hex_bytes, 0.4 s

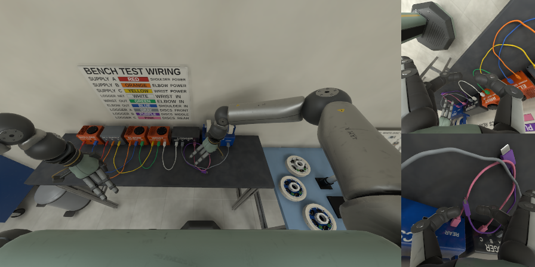R 44 659 393, -14 98 11, -83 -5 -56, 26, tips 0 -22 129, 23 100 132, 0 21 131, -23 103 129. L -387 540 217, 17 98 5, -56 6 83, 19, tips 0 19 129, 23 -101 131, 0 -17 130, -23 -102 129. Base. Head 0 51. Camera 702, 0 78 63, 100 0 0

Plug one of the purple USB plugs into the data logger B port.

80E7FF849800800800CB5800800800800800800800800800800800800800800800800800800D95800800800800800800800800800800800800800800800800800
